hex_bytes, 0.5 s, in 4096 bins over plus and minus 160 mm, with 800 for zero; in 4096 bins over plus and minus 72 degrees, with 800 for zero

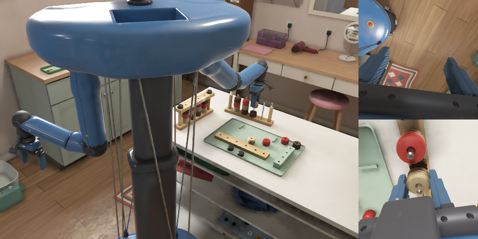R 448 866 1616, 0 100 0, 58 0 82, 38. L -623 904 1103, 0 100 0, -90 0 43, 94. Base. Camera 1768, 1 52 86, 100 -2 0

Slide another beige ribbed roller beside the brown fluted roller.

809807971800800800FEE800800800800800800000800800800
